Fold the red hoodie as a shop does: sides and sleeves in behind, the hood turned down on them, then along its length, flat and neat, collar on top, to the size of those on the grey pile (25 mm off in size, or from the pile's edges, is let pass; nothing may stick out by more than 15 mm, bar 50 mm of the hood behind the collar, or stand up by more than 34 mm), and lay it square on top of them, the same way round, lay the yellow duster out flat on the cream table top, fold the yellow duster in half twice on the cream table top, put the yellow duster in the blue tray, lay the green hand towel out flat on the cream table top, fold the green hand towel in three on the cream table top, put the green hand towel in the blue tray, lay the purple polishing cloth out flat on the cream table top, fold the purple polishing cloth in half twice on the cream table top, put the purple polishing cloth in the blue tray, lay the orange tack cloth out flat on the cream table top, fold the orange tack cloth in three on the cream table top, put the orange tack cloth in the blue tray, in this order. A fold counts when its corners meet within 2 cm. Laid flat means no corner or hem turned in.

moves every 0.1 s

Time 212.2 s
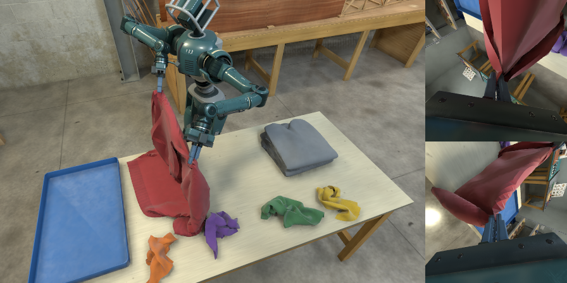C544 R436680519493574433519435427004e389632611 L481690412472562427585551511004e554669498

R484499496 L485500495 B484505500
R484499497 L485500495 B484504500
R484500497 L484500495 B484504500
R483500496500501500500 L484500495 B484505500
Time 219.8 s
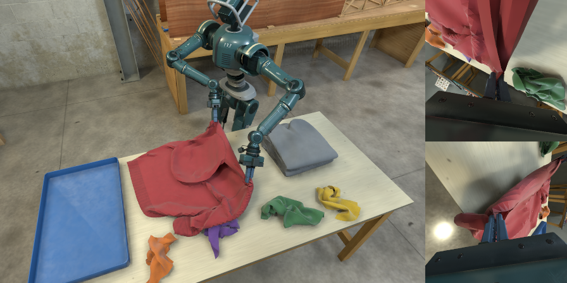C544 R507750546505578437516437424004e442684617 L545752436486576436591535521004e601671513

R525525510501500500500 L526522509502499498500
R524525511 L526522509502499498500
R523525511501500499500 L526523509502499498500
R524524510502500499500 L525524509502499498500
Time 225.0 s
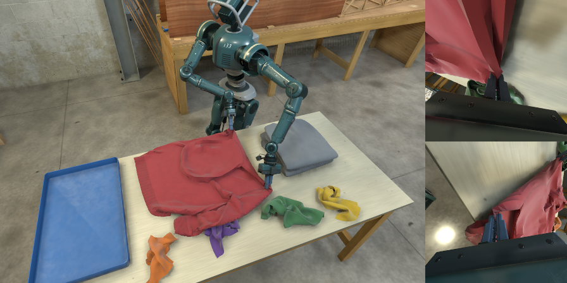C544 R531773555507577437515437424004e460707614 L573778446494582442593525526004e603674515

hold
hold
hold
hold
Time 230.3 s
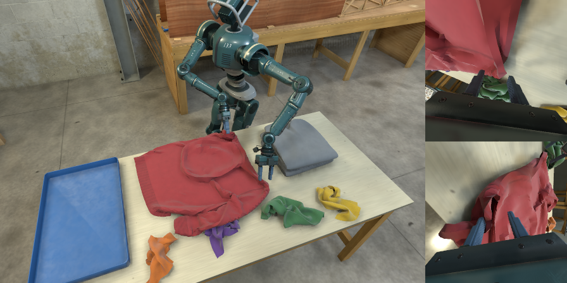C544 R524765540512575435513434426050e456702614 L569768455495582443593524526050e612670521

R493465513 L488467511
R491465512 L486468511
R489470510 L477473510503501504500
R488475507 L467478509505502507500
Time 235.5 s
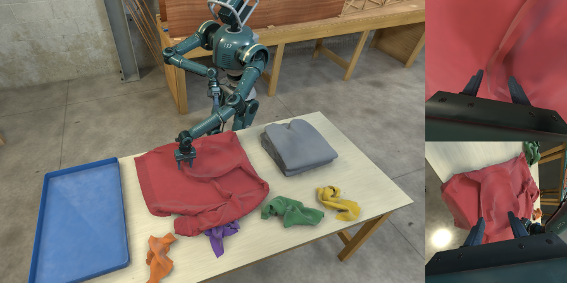C544 R508732551512575435513434426050e436682622 L463779481491599494594510533055e529693514

hold
hold
L500499500500500500460
L500500500500500500460
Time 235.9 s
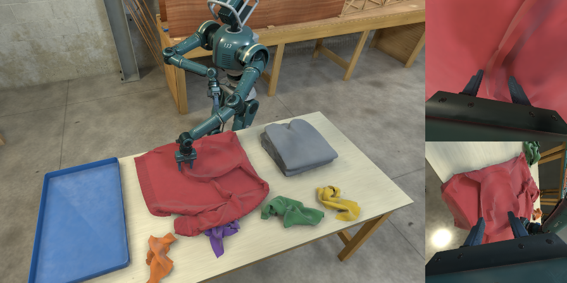C544 R508732551512575435513434426050e436682623 L463780481491599494594510533052e529694515

L500500500500500500460
L500500500500500500460
L500500500500500500490
L500500500500500500490
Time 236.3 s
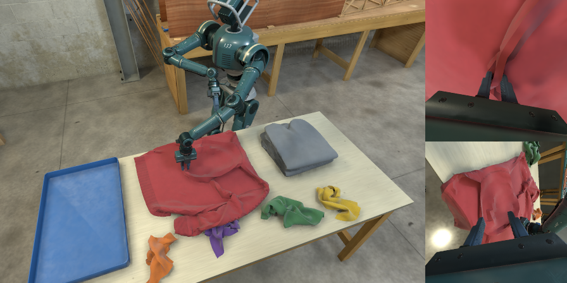C544 R508732551512575435513434426050e436682623 L463780481491599494594511534017e529694515

L500500500500500500492
L500500500500500500490
L500500500500500500493
L500500500500500500494
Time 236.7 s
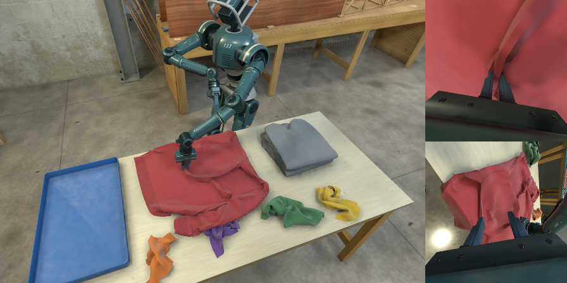C544 R508732551512575435513434426050e436682623 L463780481491599494594511533010e529694515

L500500500500500500495
hold
hold
hold
L500500499500500500490
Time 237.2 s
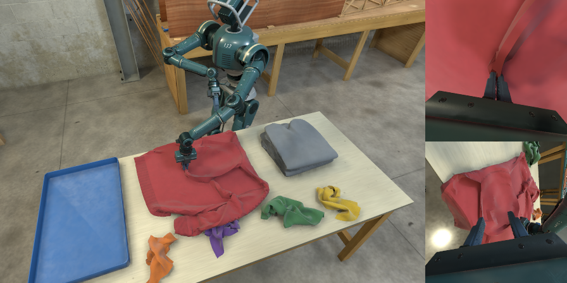C544 R508732551512575435513434426050e436682623 L463780481491599494594511533005e529694515

hold
L500499500
L505489502500500501500
L513476504499500501500
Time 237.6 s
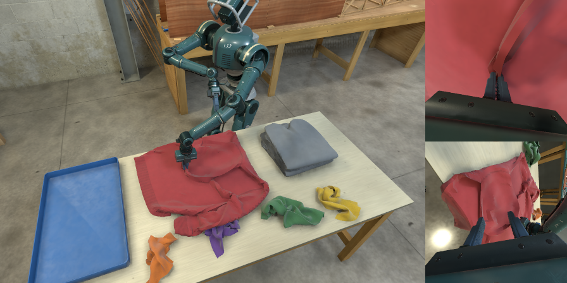C544 R508732551512575435513434426050e436682623 L464778481490599494594511533004e532693513

L518470505499500501500
L519469506500500502500
L518468506500500502500
L518469506499500501500
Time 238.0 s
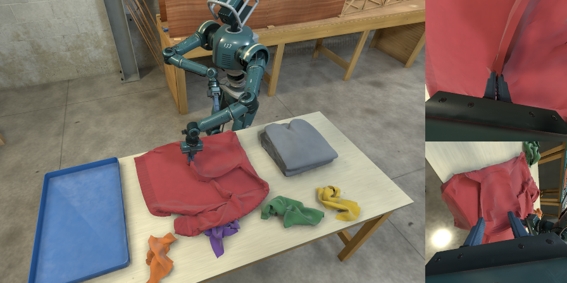C544 R508732551512575435513434426050e436682623 L472764484487599492593514533004e547683505

L517470507499500501500
L518469507
L518468506500500501500
L518470505500500502500
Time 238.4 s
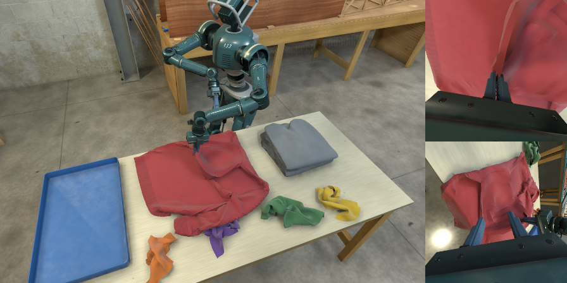C544 R508732551512575435513434426050e436682623 L480750487486599491593516533004e559676503

L512480503
L504492501
hold
hold
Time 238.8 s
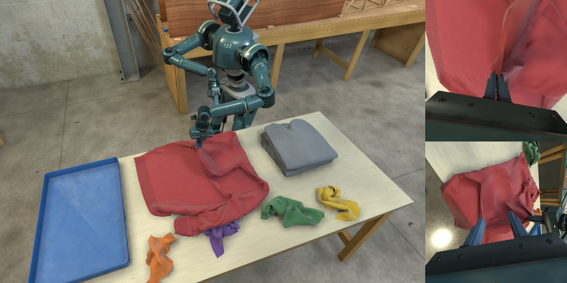C544 R508732551512575435513434426050e436682623 L483745488485598491593517533004e564674503

hold
hold
hold
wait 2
L516489503500497501500
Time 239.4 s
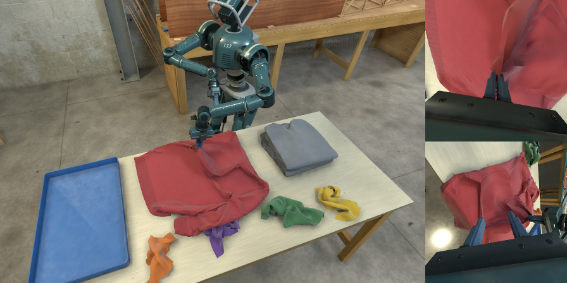C544 R508732551512575435513434426050e436682623 L483745488485598491593517533004e564674503

L532478506501495501500
L539473507502494501500
L539473507502494500500
L538473507502495500500
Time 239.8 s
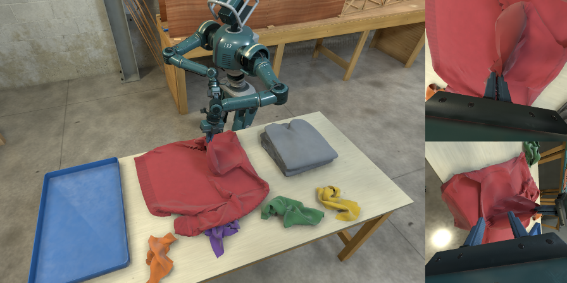C544 R508732551512575435513434426050e436682623 L498734490484598491589518541004e581671505

L538474507503495501500
L539472507503494501500
L540474507502494500500
L540481506502495500500
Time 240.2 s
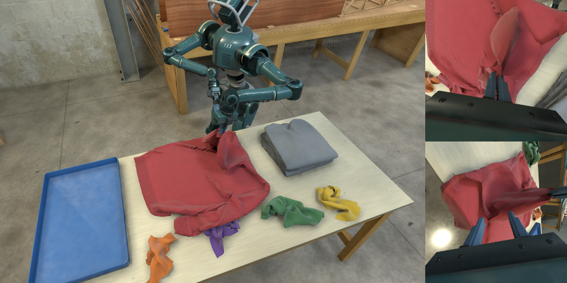C544 R508732551512575435513434426050e436682623 L513724493483598493586518548004e599669512

L541487507502497499500
L540490508502497499500
L538491509502497499500
Re500499500 L538492509502497499500e529506525
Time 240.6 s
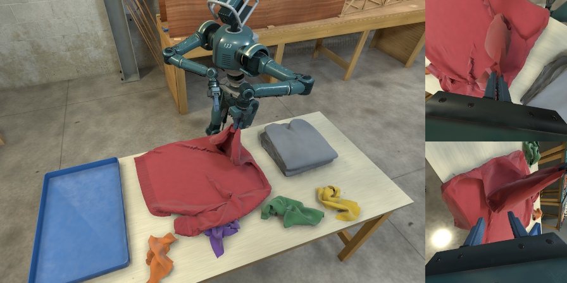C544 R508732551512575435513434426050e436682623 L533718498484599495583516553004e614669522

L539492509502497499500
L539493509502497499500
L536495508502498498500
L522497504
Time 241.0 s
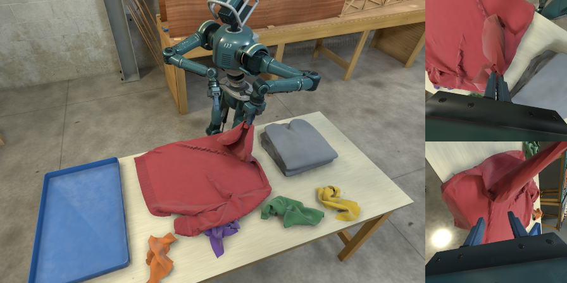C544 R508732551512575435513434426050e436681623 L550715501486599496581514557004e625672535

L507499501
L501500500500499500500
L500500500500499500500
hold
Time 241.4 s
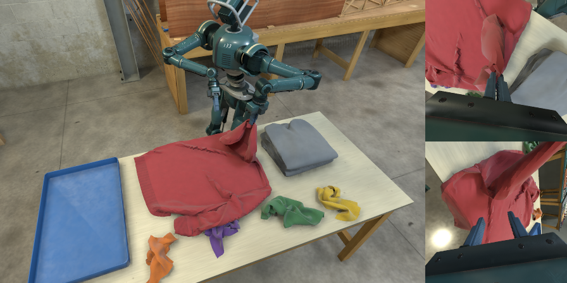C544 R508732551512575435513434426050e436681623 L552714502486599497581513557004e626672537

hold
hold
B496501500
B485505500
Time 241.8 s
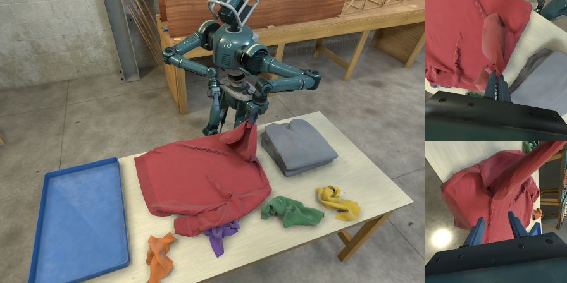C544 R508732551512575435513434426050e437681623 L552714502486599497581513557004e627672537

B470509501
B458513501
B452515501
B452515500
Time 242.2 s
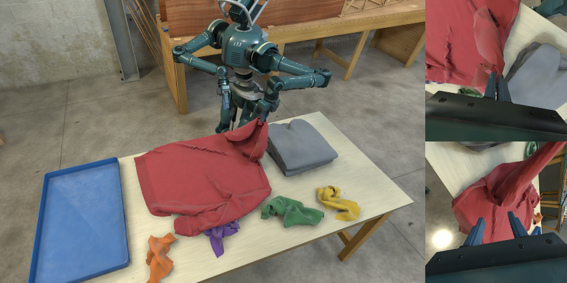C544 R525732557512575435513434426050e453681628 L569714508486599497581513557004e643672543

B458513500
B471509501
B486504501
hold
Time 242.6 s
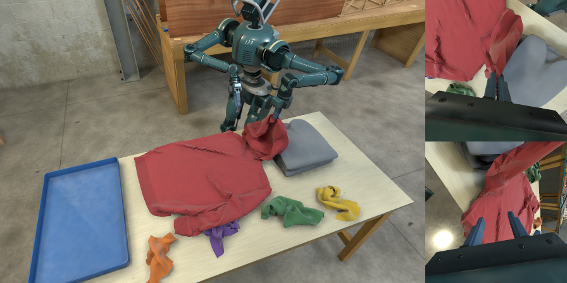C544 R540732562512575435513434426050e467681633 L584714513486599497581514557004e657672548

L497500499
hold
hold
hold
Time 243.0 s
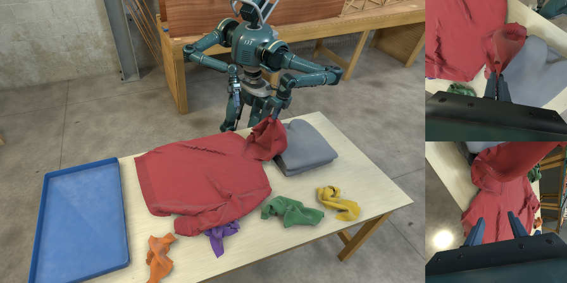C544 R539732561512575435513434426050e466681633 L582714512486599497581513557004e657672547

hold
hold
hold
hold
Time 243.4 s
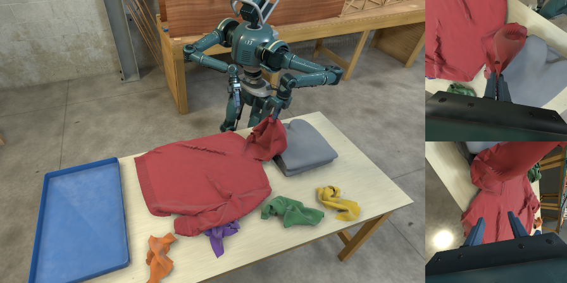C544 R539732561512575435513434426050e466681633 L582714512486599497581513557004e657672547

L517511504502497498500
L534522507505494496500
L541525510506493495500
L541525511505492495500e515500529
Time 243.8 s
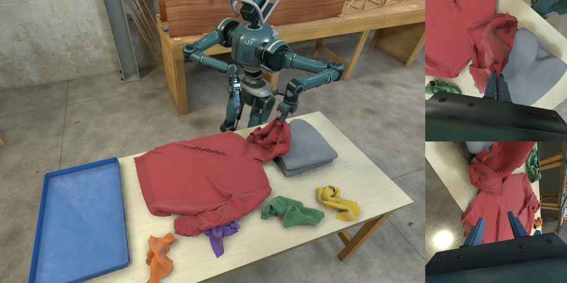C544 R539732561512575435513434426050e466681633 L597724516492600503576505565004e662671556

L540524510505493495500
L540524509506493494500e509499524
L537527511504494495500
L533530513503496497500
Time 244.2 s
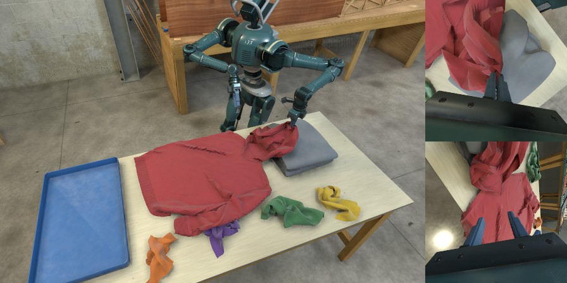C544 R539732561512575435513434426050e466681633 L613735521498600509569495572004e667671568

Re500501500 L531531515503497497500e506499522
L530531515502496497500
L529530514502496497500
L528527514502497497500e502501514
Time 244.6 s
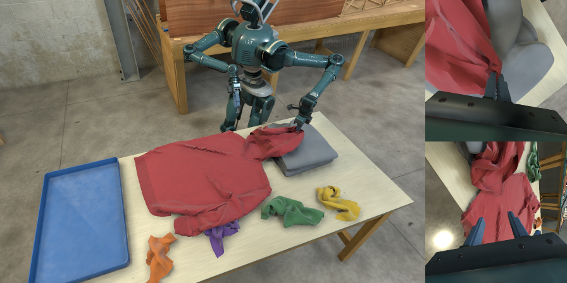C544 R539732561512575435513434426050e466682633 L625748527501599512566490575004e669670576

L517515508501498498500
L505504503
hold
L500500500
hold
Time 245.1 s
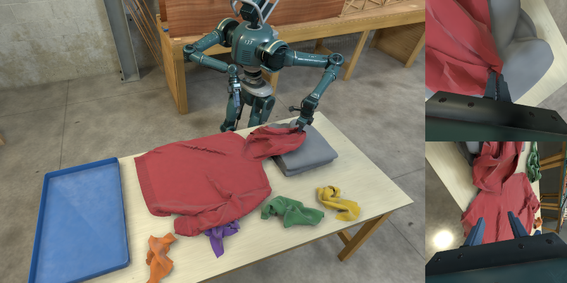C544 R539732561512575435513434426050e466682633 L629752529502599513564489576004e669670579

hold
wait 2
L500500500500500499540
L500500500500500499540
L500500500500500500540
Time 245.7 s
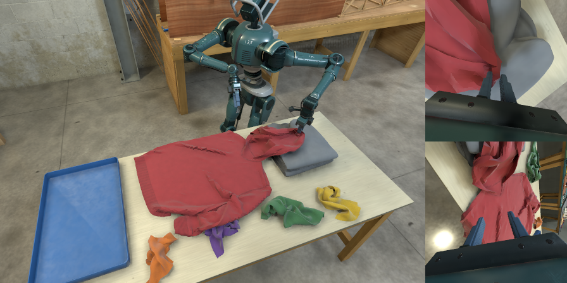C544 R539732561512575435513434426050e466682633 L629752529503599513564488576022e669670579

L500500500500500500540
L500500500500500500533
hold
hold
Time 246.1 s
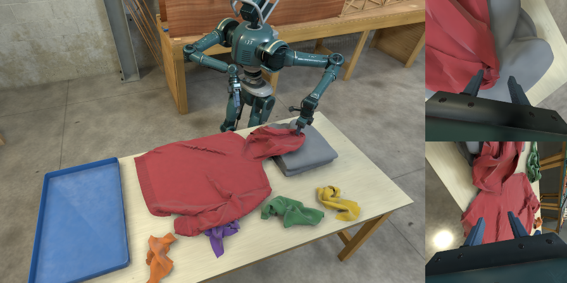C544 R539732561512575435513434426050e466682633 L629752529503599513564488576058e669670579

hold
hold
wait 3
L496498494499501500500
L488492480495504499500
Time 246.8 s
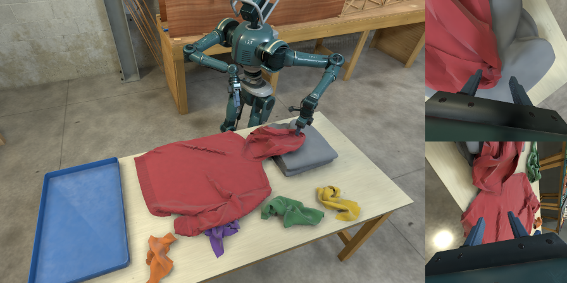C544 R539732561512575435513434426050e466682633 L628751527503599511565489575060e669670578

L481488469491507498500e495503479
L479486465490509498500
L480486465490509499500
L481486466489509499500e493503480
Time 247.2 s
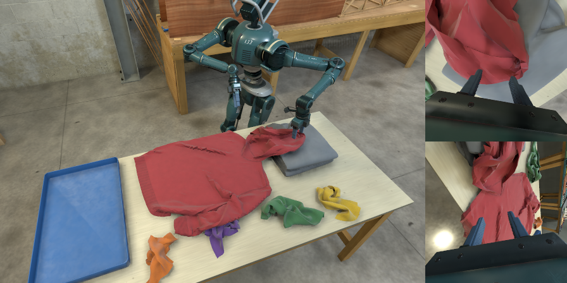C544 R539732561512575435513434426050e466681633 L619745512506600496575498566060e667671567

L481486465489509498500
L481487464490508498500
L480493464491508498500e488502474
L478505467494507498500
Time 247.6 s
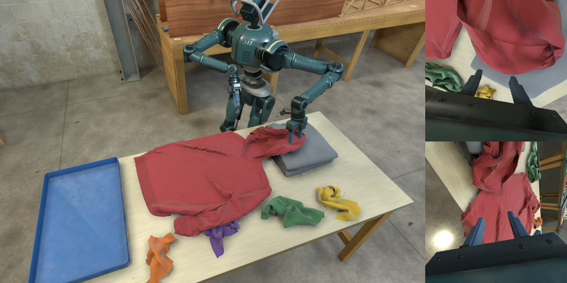C544 R539732561512575435513434426050e466682633 L610741496508598481583504556060e662671557

L476514469496506498500
L476518470497505498500
L476519471497505498500
L475519470497506497500
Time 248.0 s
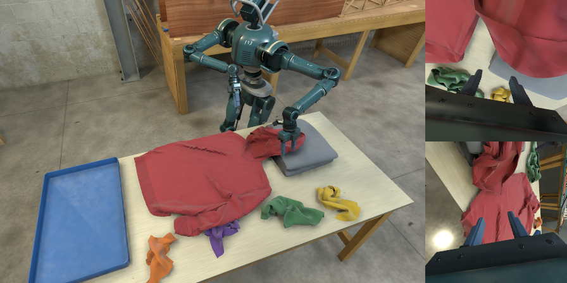C544 R539732561512575435513434426050e466682633 L600749482510597476587503549060e652671541

L474519470498506497500
L474520470498505498500
L475520471497505498500
L476519471497506498500
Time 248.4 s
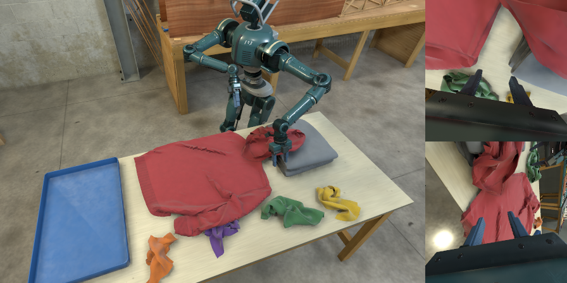C544 R539732561512575435513434426050e466682633 L588758469511595472591501541060e637671527

L476519471498506498500e461501478
L476518470498505498500
L479520474497504498500
L487523486e471507490
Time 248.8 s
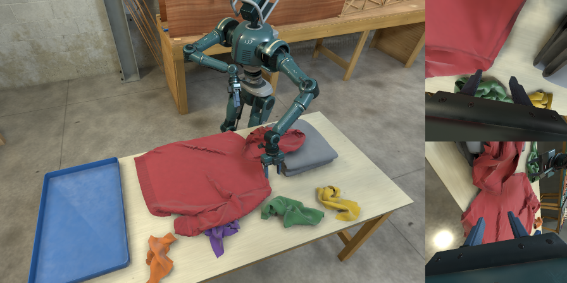C544 R539732561512575435513434426050e466681633 L579767457512594468594499535060e619674518

L494524495
L496523497
L495524499
L494524499500501500500
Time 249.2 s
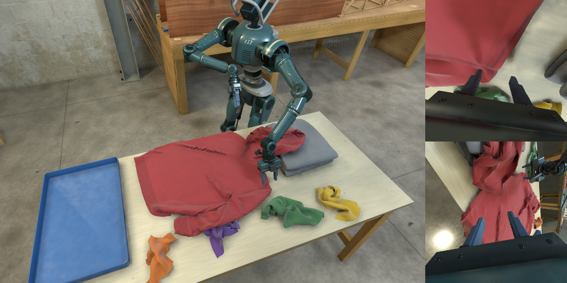C544 R539732561512575435513434426050e466681633 L577776456512594468594500535060e610678516

L495520499
L497510500
hold
hold
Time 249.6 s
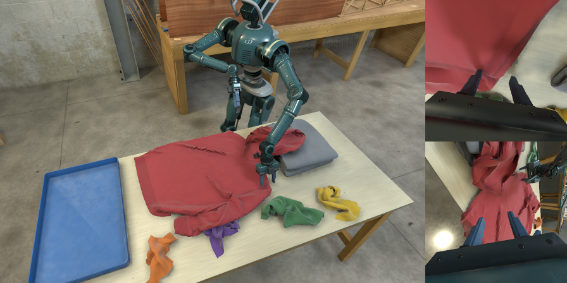C544 R539732561512575435513434426050e466681633 L575781456512594468594500534060e606681516

L501500499
L500501499
L500502500
L500502500
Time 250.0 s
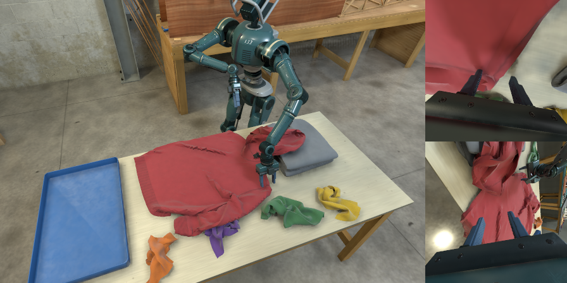C544 R539732561512575435513434426050e466681633 L575782455512594468594500534060e606681516

L500502499
L500503499
L500502499500500500480
L500501500
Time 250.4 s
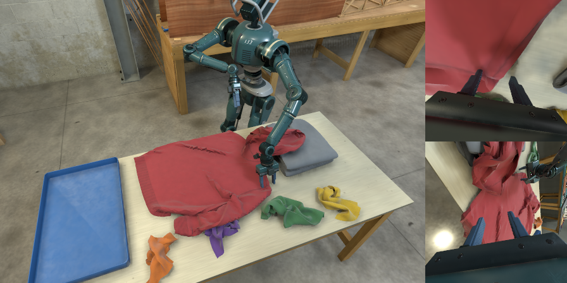C544 R539732561512575435513434426050e466681633 L575783455512594468594500534055e605682516

hold
hold
hold
L501501500
L501502499500500500480
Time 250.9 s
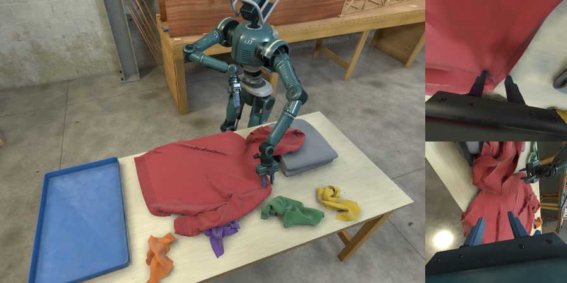C544 R539732561512575435513434426050e466681633 L575783455512594468594500534040e605682516

hold
hold
hold
L502501500
L502502500
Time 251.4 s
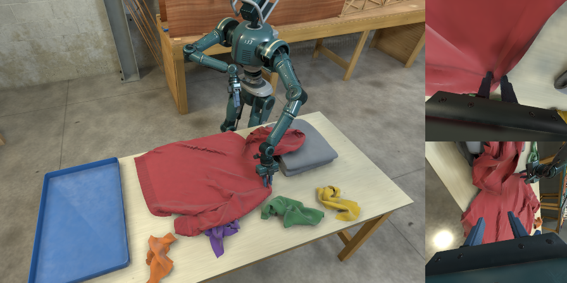C544 R539732561512575435513434426050e466681633 L575783455511594468594500534021e605682516

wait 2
L502502500
hold
L502503499
hold
L502502500500500499490
L502502500500500499490
L502503500501499499491
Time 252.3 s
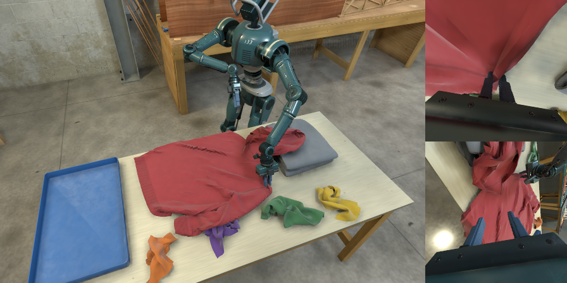C544 R539732561512575435513434426050e466681633 L575783455511594467594501534012e605682516

L503503500501499499494
L503502500500500499495
hold
hold
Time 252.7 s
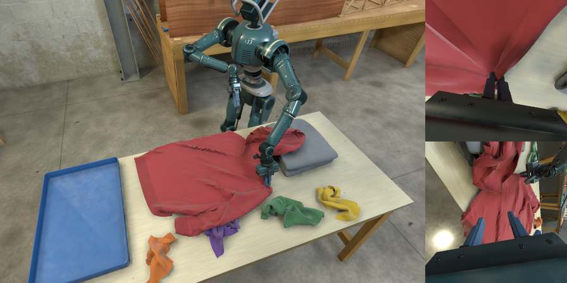C544 R539732561512575435513434426050e466681633 L575783455511594467594500534007e605682516

hold
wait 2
R499503499503506497510 L503498498500500499500
R498505499506511493500 L504493495499500498500
R497506500508513492500 L503490493498500498500
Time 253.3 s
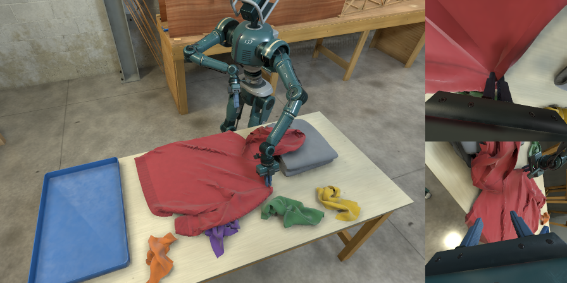C544 R538733561511578438501438422060e467683632 L576781453513593467594500534007e606681516

R497507500508513492500 L501489494498500499500
R498507499507513492500 L501489495498500499500
R498507499507513493500 L501489494497500499500
R498506499507513493500 L502489494497500499500
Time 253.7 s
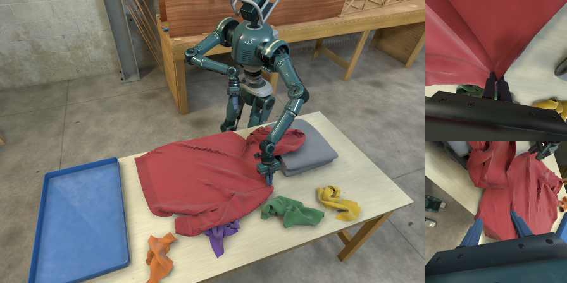C544 R537736561508584446478449417060e469687632 L576776451514592463594500534007e607679516

R497506499507513493500 L503489494498500499500
R497507500508513492500 L502489494498500499500
R498507500507513492500 L501489493498500499500
R498509498506514494500 L502490490497499499500
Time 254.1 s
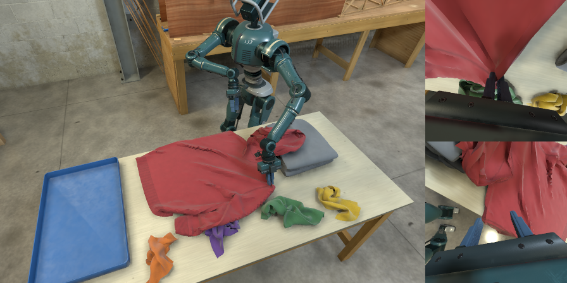C544 R536740561508588454455462419060e471691631 L576772448515591461594500534007e609678516

R497511496506514496500 L504493487497499498500
R496512496506514496500 L504495486497500498500
R496513496506513496500 L503496487496500499500
R497513496505513496500 L503495487496500499500
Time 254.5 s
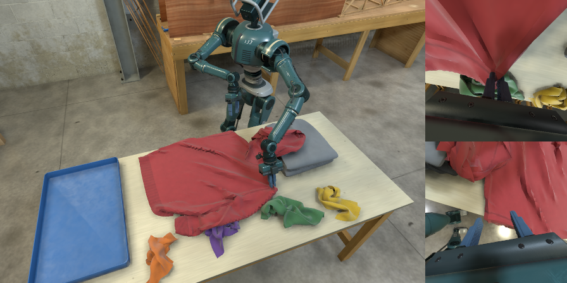C544 R534745559505592461437473427060e474694629 L578769443516588456594500534007e607678515

R497513496505514496500 L503495487497500499500
R496512496505513496500 L503495487497500499500
R497512496505513496500 L503495487497500499500
R497512497506514496500 L503495488496500498500
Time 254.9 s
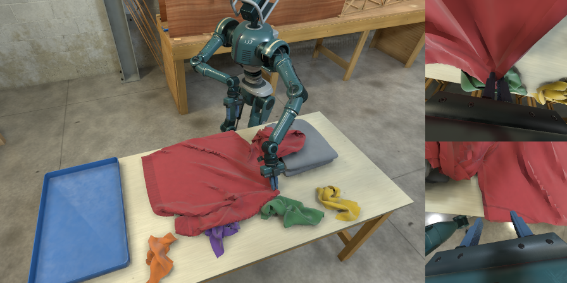C544 R533750557503594467423481439060e478698628 L579767438517587453594500534007e605678515

R496513497506513496500 L503495488496500498500
R497513496505513496500 L503495487497500499500
R497512496505514496500 L504496487497500499500
R497512496505514496500 L504496487496500499500
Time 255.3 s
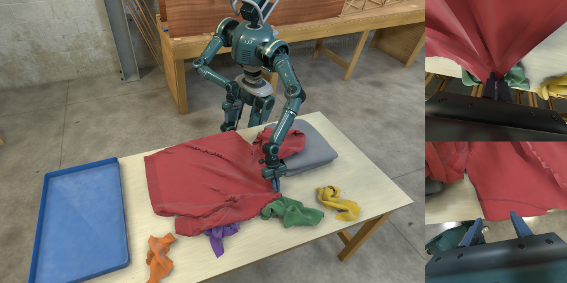C544 R531756555503597476410493458060e482701627 L581765432519583448594499534007e603679515

R497511496505512497500 L503495488496500499500
R498507498503507498500 L502496493
hold
L501500499
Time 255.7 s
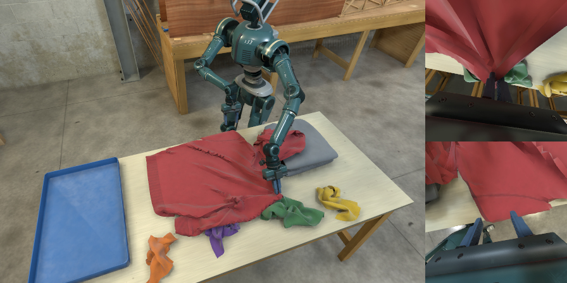C544 R530759554504598480406497466060e484703626 L581764429520582446594500534007e602680515

R500499500500500500500
hold
hold
hold
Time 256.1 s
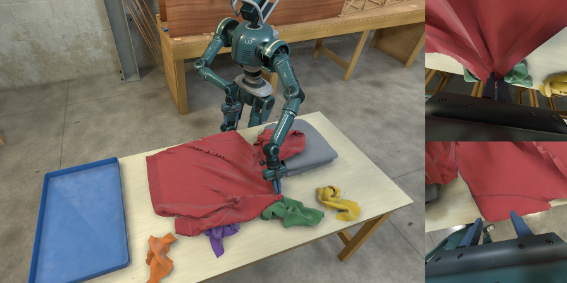C544 R530759554504598480406497466060e484703626 L581764429520582446594500534007e602680515

hold
hold
hold
hold
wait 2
